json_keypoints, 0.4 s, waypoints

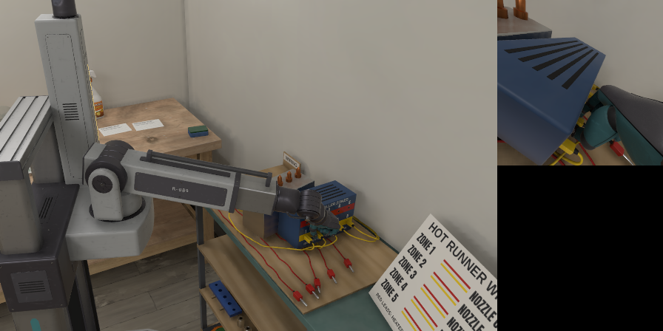R 669 -3 914, -10 20 -97, 89 46 0, 0, tips 17 38 121, 15 71 123, 7 33 71, -7 29 65, -17 31 57. Base. Camera 249 -1257 1884, 13 87 -48, 99 -14 1
{"arm": {"points": [681.9, -27.3, 1030.9, 660.6, -7.7, 914.0, 678.4, 1.5, 914.0], "thumb": [16.7, 38.1, 120.8], "index": [15.3, 70.6, 122.7], "middle": [6.7, 32.8, 71.1], "ring": [-7.2, 28.9, 65.4], "little": [-16.8, 30.5, 57.3]}, "base": [0.0, 0.0, 0.000]}

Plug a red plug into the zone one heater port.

{"arm": {"points": [684.0, -32.5, 1044.7, 658.5, -15.0, 927.8, 684.5, -1.6, 927.8], "thumb": [15.7, 28.1, 121.8], "index": [15.3, 71.6, 122.7], "middle": [6.7, 33.7, 83.2], "ring": [-8.1, 29.8, 75.6], "little": [-18.1, 32.0, 69.6]}, "base": [-0.1, 0.1, 0.000]}
